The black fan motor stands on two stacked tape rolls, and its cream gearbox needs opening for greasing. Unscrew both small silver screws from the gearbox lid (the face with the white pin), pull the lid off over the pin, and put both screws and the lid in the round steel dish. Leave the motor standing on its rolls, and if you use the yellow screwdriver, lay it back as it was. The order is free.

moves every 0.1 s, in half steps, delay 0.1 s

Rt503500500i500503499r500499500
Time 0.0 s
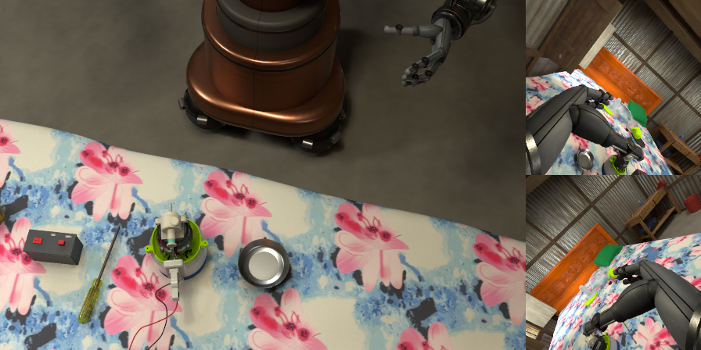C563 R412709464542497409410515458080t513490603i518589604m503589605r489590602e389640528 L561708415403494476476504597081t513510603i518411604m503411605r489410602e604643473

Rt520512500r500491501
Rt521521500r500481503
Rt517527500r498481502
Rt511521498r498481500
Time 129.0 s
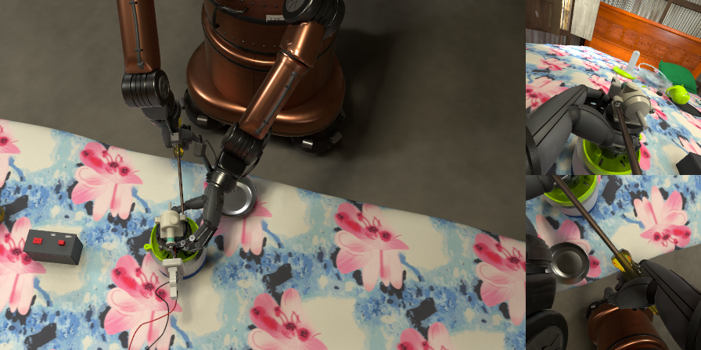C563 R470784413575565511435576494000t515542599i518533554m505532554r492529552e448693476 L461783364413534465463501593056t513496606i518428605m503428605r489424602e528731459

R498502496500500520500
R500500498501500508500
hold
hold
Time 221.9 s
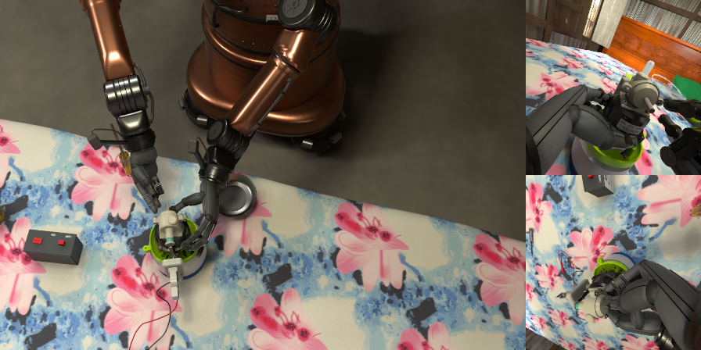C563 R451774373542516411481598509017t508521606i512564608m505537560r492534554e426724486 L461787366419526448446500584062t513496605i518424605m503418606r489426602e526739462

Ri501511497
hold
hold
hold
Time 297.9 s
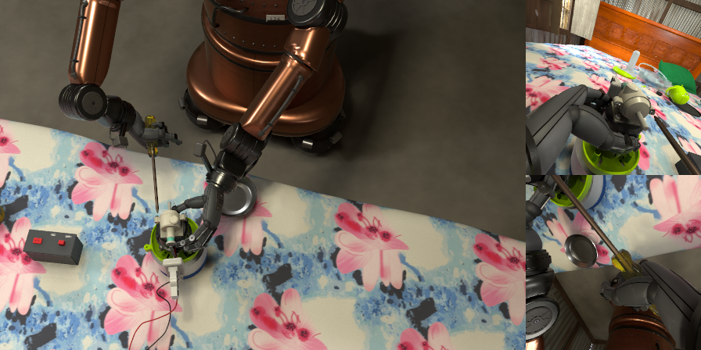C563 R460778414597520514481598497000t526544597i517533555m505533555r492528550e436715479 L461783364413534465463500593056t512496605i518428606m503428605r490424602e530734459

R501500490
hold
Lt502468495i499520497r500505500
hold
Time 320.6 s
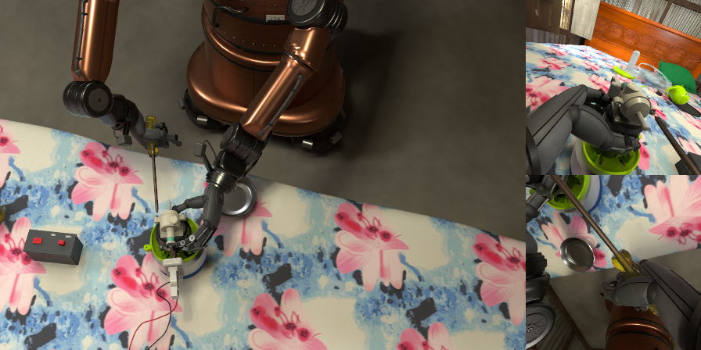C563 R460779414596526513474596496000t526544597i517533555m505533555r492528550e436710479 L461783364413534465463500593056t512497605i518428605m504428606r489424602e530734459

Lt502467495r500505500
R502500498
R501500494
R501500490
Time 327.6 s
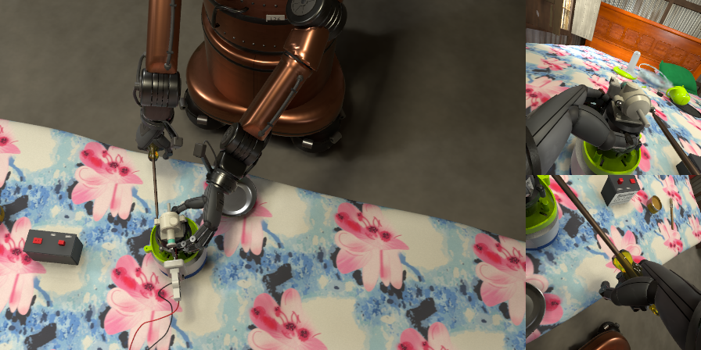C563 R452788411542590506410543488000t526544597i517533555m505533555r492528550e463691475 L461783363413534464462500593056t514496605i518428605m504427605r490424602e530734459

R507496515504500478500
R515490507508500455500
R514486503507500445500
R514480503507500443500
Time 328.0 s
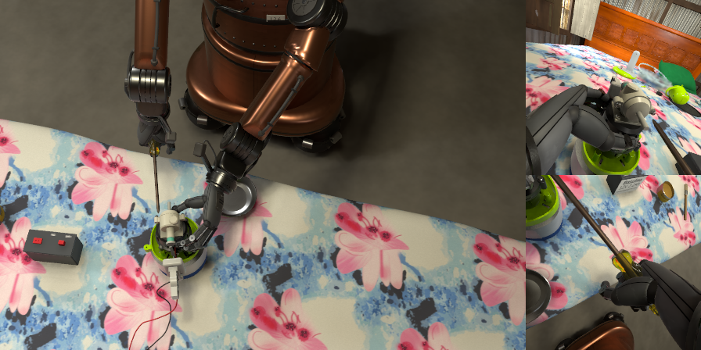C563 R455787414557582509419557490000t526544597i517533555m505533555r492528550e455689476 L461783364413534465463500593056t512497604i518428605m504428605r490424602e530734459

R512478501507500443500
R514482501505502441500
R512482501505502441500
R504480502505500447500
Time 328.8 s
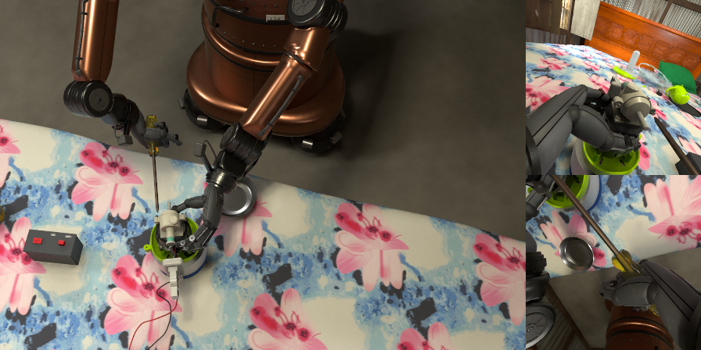C563 R460779414595527513473596497000t526544597i517533555m505533555r492528550e436709479 L461783364413534465463500593056t512497604i518428605m504428605r490424602e530734459

hold
R500498496
R501496492500500498500
R501498490
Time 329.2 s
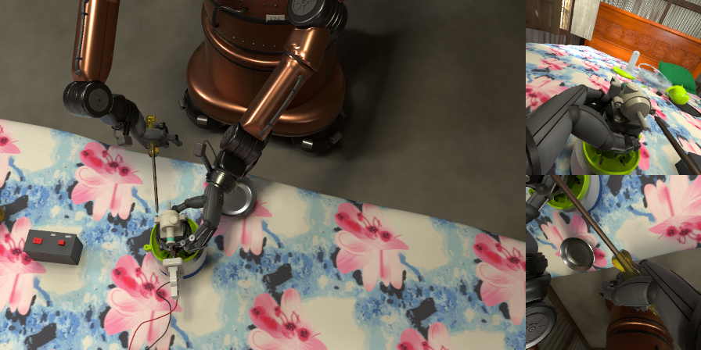C563 R460778413596527513474596497000t526544597i517533555m505533555r492528550e436710479 L461783364413534465463501593056t512497604i517428606m503428605r490424602e530734459

R501498488
R501498490
R501502494498500504500
R500506498497500516500
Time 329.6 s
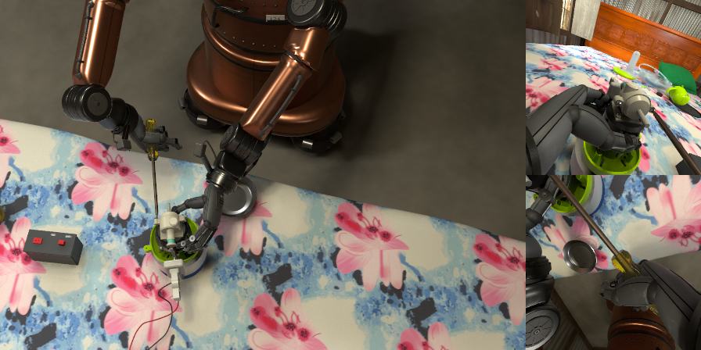C563 R460779411596526513474597497000t526544597i517533555m505533555r492528550e439716478 L461783363413534464462501593056t514496605i517427606m503427605r489424602e530734459

R498506500499500530500
R494506503499498538500
R494510499497498538500
R494510497497498538500
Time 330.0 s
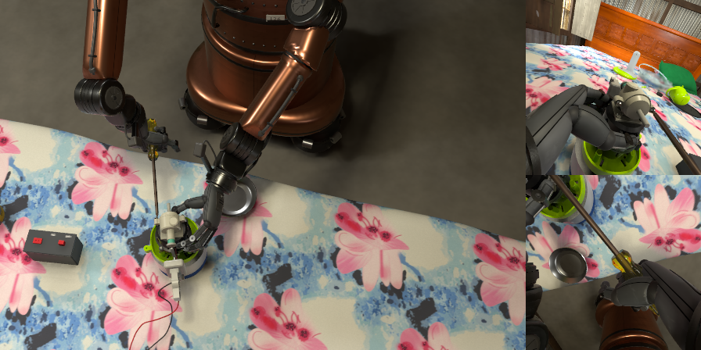C563 R459781411588547512454588494000t526544597i517533555m505533555r492528550e439705477 L461783364413534464462501593056t514496605i517427606m503427605r489424602e530734459

R492510499497498538500
R492508499497498538500
R494508497497500538500
R492508497498500540500
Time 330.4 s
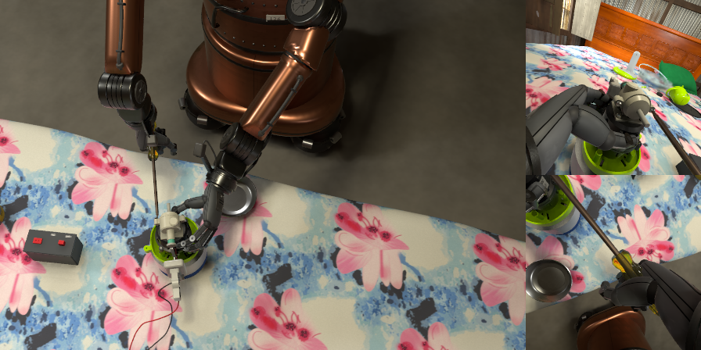C563 R456785411571569510431572491000t526544597i517533555m505533555r492528550e446695476 L461783363413534464462501593056t514496605i517427606m503427605r489424602e530734459

R490506497498498540500
R490506497497498538500
R490504497499498536500 Lt499468495i500522497m501512498
R492502497500498524500
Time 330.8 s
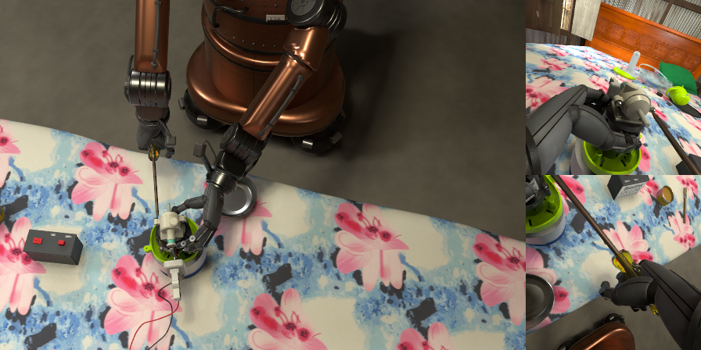C563 R453787411549587507414550489000t526544597i517533555m505533555r492528550e458691475 L461783363413534464462501593056t514496605i517427606m503427605r489424602e530734459

hold
hold
hold
R502496498
hold
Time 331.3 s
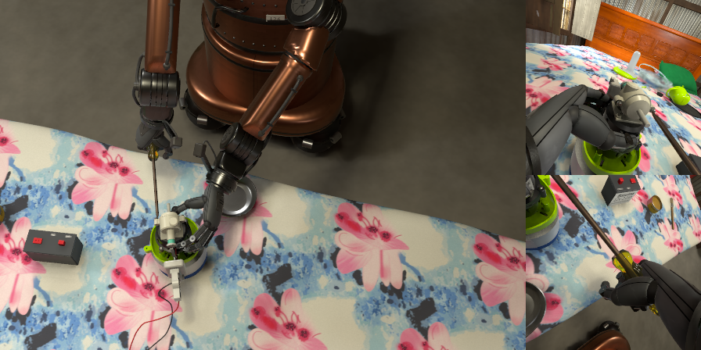C563 R452787411543590507411543488000t526544597i517533555m505533555r492528550e462691475 L461783363413534464462500592056t514496605i517427606m503427605r489424602e530734459

R500500502500500500500 Lt498468495
R501498512502500500500
R500496520504498498500
R505492516506498477500
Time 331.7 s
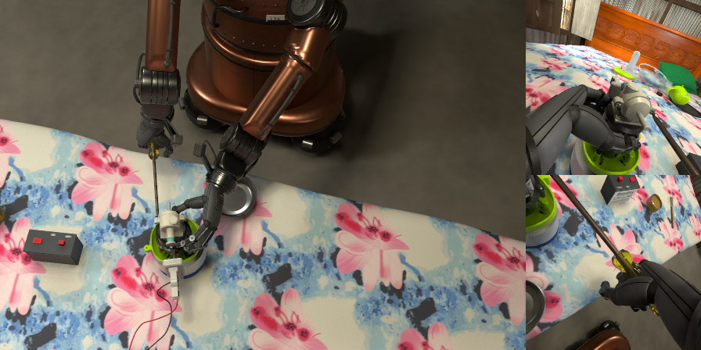C563 R453787412543590507411544488000t526544597i517533555m505533555r492528550e462689475 L461783364413534464462500593056t512497605i518428606m504428605r490424602e530734459

R513492507506500455500
R514486503507502445500
R514484503507500443500
R512482501505500443500
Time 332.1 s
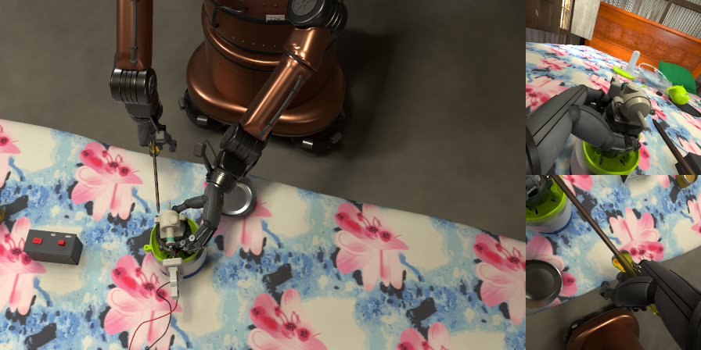C563 R456785414570571511430570492000t526544597i517533555m505533555r492528550e450690476 L461783364413534465463500593056t512497605i518428606m504428605r490424602e530734459

R512482501505502443500
R512480501505502443500
R506480501505500447500
R502488502503500468500
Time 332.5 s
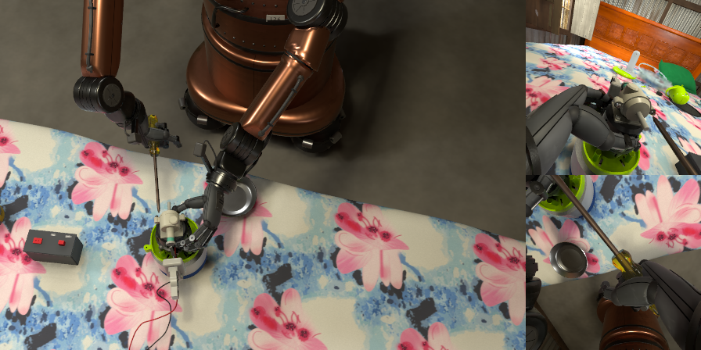C563 R460780414593536513465593496000t526544597i517533555m505533555r492528550e437703478 L461783364413534465463500593056t512497605i518428606m504428605r490424602e530734459

R500496502501500488500 Lt502467495i499520498
R500496500
hold
hold
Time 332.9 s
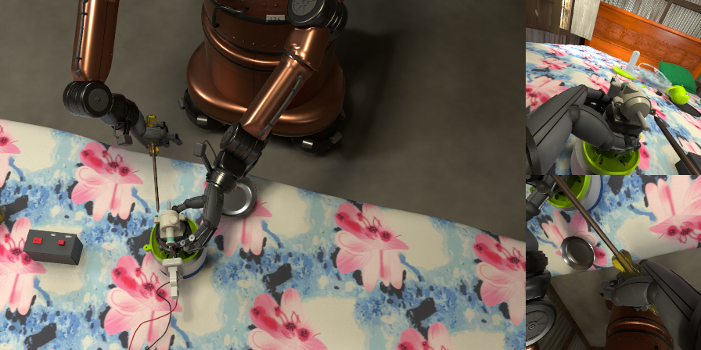C563 R460778414596526513474597497000t526544597i517533555m505533555r492528550e436710479 L461783364413534465463500593056t512497605i517428606m504428605r490424602e530734459

hold
R500500496
R499500492
R499500490
R499500490
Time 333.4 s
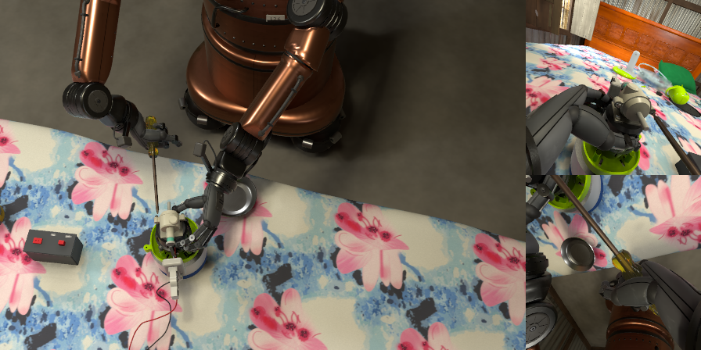C563 R460778413596526513474597497000t526544597i517533555m505533555r492528550e437712479 L461783364413534465463500593056t512497605i517428606m504428605r490424602e530734459

R501500492
R503500494498500502500
R502504498497500514500
R500506502498500526500 Lt501468495i500522497r500505500
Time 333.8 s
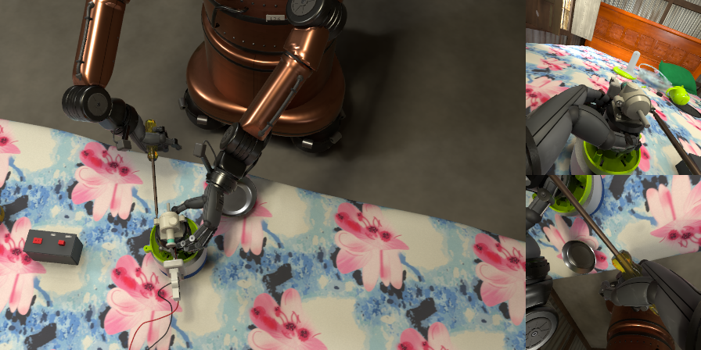C563 R460779411596527513474596496000t526544597i517533555m505533555r492528550e439716478 L461783363413534464462501593056t513496605i517428606m503428605r490424602e530734459

R496506500499498532500
R496508498499498532500
R494510499497498532500
R494508499497498534500
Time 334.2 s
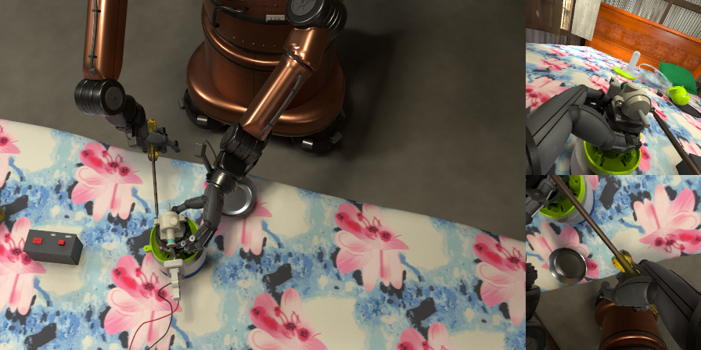C563 R459782412588546512454589494000t526544597i517533555m505533555r492528550e440704477 L461783363413534464462501593056t514496605i517428606m503428605r489424602e530734459

R494504499499498534500
R494506499499498534500
R492504497499498534500
R492508497497498532500 Lt499468495i500521497
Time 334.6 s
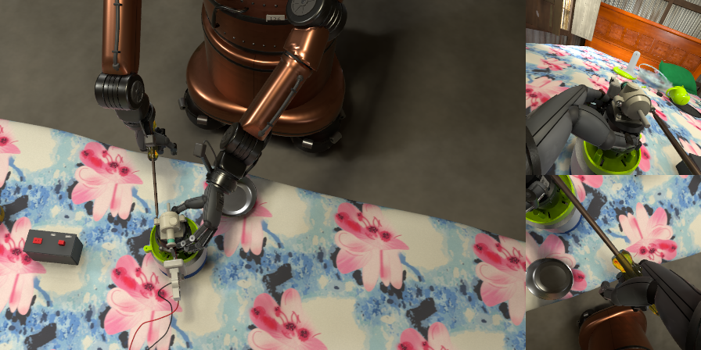C563 R457785411574567511434574491000t526544597i517533555m505533555r492528550e446695476 L461783364413534464462501593056t514496605i517428606m503428605r489424602e530734459

R492508497497498532500
R492504497499498534500
R492502497499498534500
R494502497499500532500
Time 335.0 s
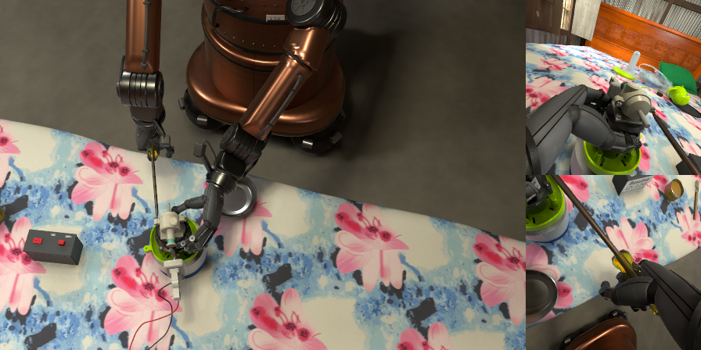C563 R454787411555583509418556489000t526544597i517533555m505533555r492528550e456691475 L461783363413534464462501593056t514496605i518428606m503428605r489424602e530734459

R498502498500500520500
hold
R500498498502498502500
hold
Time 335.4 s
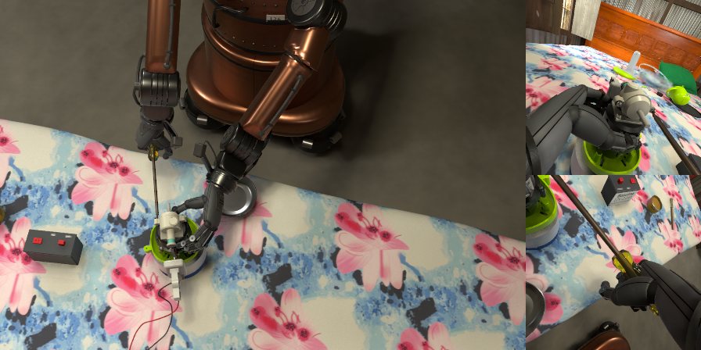C563 R452788411543590507411543488000t526544597i517533555m505533555r492528550e462691475 L461783363413534464462500593056t513496605i518428606m503428605r489424602e530734459

hold
R499498512
R500496522504498496500
R506492518506498477500
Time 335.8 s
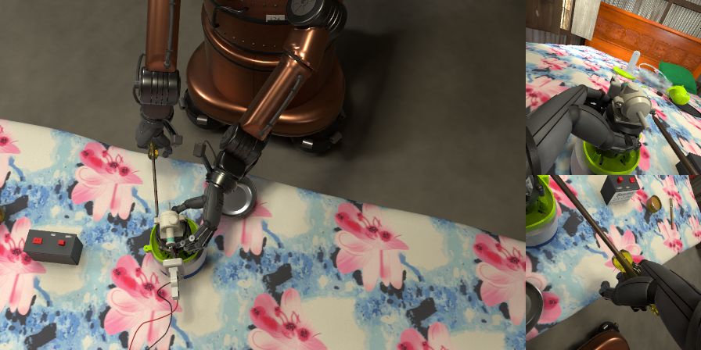C563 R452788412543590507411543488000t526544597i517533555m505533555r492528550e463690475 L461783364413534464462500593056t512496605i518428606m504428605r489424602e530734459

R515492509506500455500
R518488502505502445500
R514482501507500443500
R512478501507500443500
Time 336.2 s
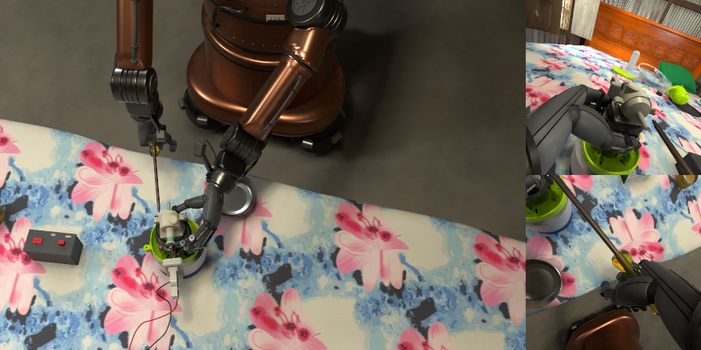C563 R456785414569571511429570491000t526544597i517533555m505533555r492528550e450690476 L461783364413534465463500593056t512496605i518428606m504428605r489424602e530734459

R512482501505502443500
R512480501505502441500
R506480501505500445500
R502486500503500468500
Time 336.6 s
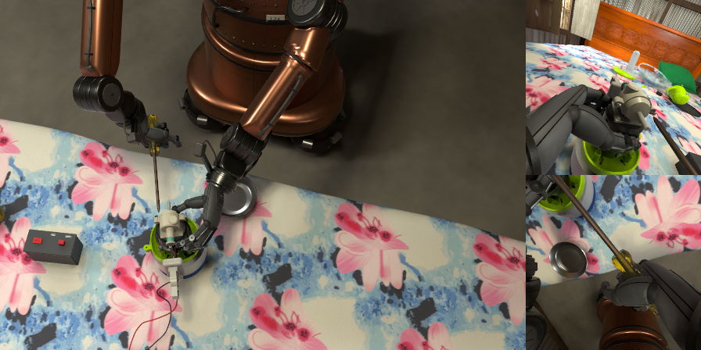C563 R460780414593535513465594495000t526544597i517533555m505533555r492528550e437702478 L461783364413534465463500593056t512497605i518428606m504428605r489424602e530734459

hold
R500498502500500498500
R498500502
hold
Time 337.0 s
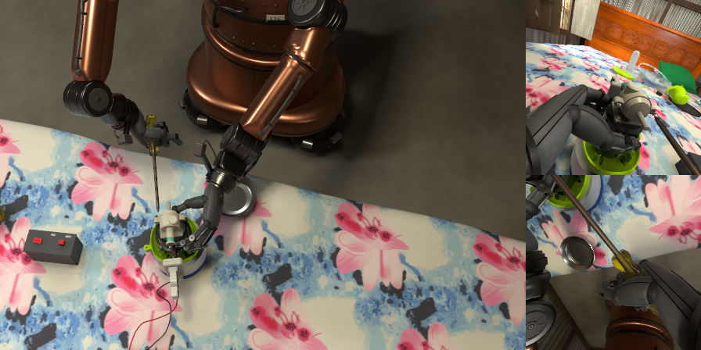C563 R460779414596526513474597496000t526544597i517533555m505533555r492528550e435709479 L461783364413534465463500593056t512497605i518428606m504428605r489424602e530734459

R500500500
R498500500
Lt502468495i499520497m500511499
hold
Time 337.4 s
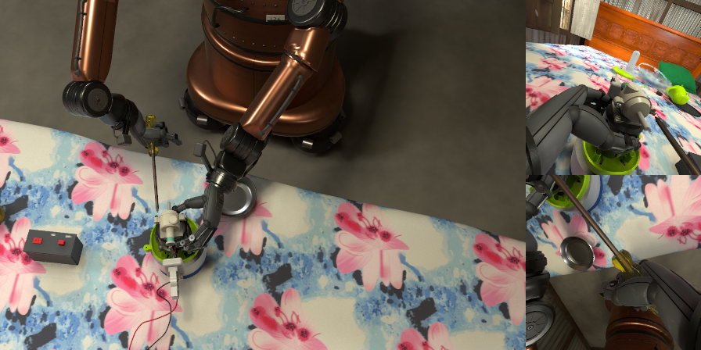C563 R460779414596526513474597496000t526544597i517533555m505533555r492528550e435710479 L461783364413534465463500593056t512497605i518428606m504428605r489424602e530734459

hold
R500498498
R501498494
R503500490
R501500488
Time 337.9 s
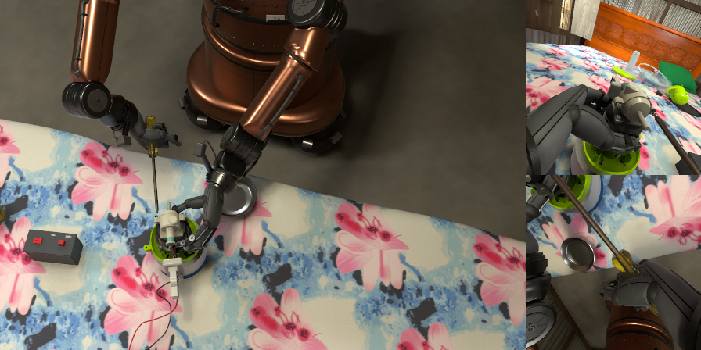C563 R460779413596526513474597496000t526544597i517533555m505533555r492528550e436711479 L461783364413534465463501593056t512497605i517429606m504428606r489424602e530734459

R501498490
R501496492
R502502498499500508500
R500506500498500520500
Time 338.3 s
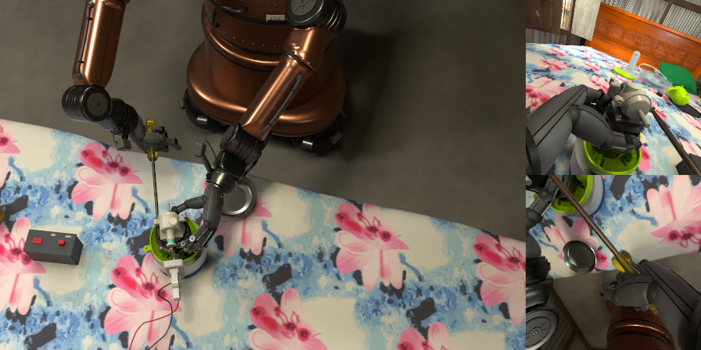C563 R460779411595527513474596496000t526544597i517533555m505533555r492528550e439717478 L461783363413534464462501593056t514496605i517428605m503428606r489424602e530734459

R496504500499498530500
R496506500499498532500
R498510498497500532500
R496510498497500534500
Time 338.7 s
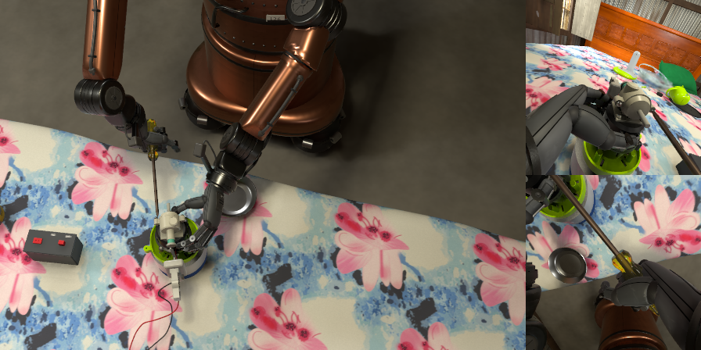C563 R459782412588546512454589493000t526544597i517533555m505533555r492528550e439705478 L461783364413534464462501593056t514496605i517428605m503428606r489424602e530734459

R492508499497498534500
R492508497497498532500
R492504497499498532500
R494504499499500534500
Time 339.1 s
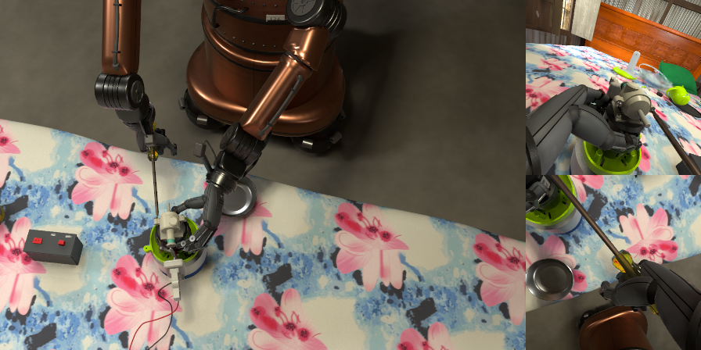C563 R457785411574567510434574490000t526544597i517533555m505533555r492528550e445696476 L461783363413534464462501593056t514496605i517428605m503428606r489424602e530734459

R494504499499500534500
R490504497499498534500
R490506497497498534500
R490506497497498534500 Lt499468495m500511498r501505500
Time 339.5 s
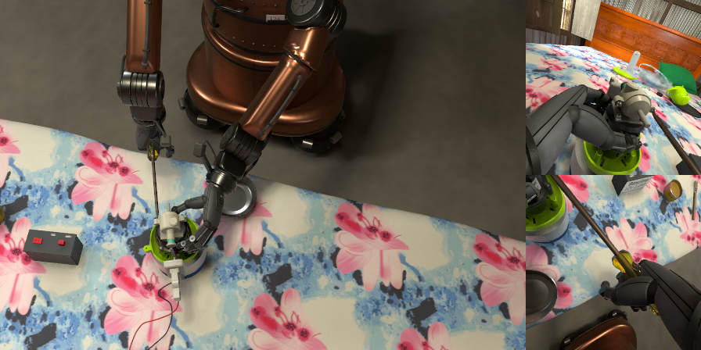C563 R454787411555583508418555489000t526544597i517533555m505533555r492528550e454692475 L461783363413534464462501593056t514496605i517428605m503428606r489424602e530734459

R496500498500500526500
R500498498501500512500
hold
hold
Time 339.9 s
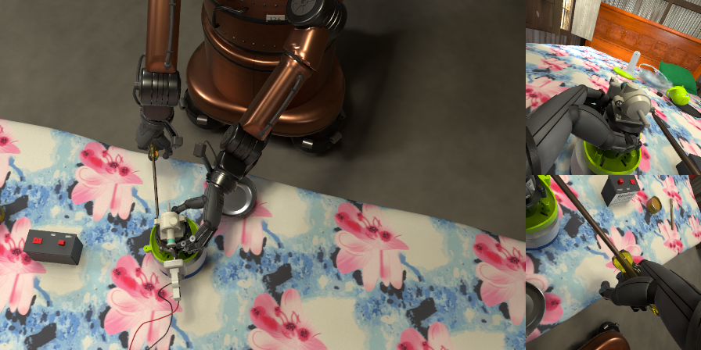C563 R452788411542590506410543488000t526544597i517533555m505533555r492528550e462690475 L461783363413534464462501593056t513496605i517428605m503428606r489424602e530734459

hold
R499498512
R498498522502498498500
R507496515504500478500
